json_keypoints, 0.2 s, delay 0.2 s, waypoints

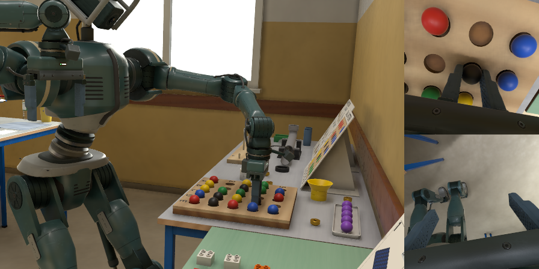R 289 -300 302, 0 0 -100, 0 -100 0, 110. L 531 189 40, 0 0 -100, 34 -94 0, 27. Base. Camera 1101 -888 431, -57 80 -17, 81 59 4
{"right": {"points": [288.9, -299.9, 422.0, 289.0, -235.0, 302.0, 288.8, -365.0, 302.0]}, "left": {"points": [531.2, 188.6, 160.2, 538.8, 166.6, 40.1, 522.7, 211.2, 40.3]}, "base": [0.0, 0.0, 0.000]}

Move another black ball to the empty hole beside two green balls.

{"left": {"points": [519.4, 222.8, 190.7, 522.4, 213.3, 70.7, 515.6, 232.2, 70.7]}, "base": [0.2, -0.5, 0.000]}
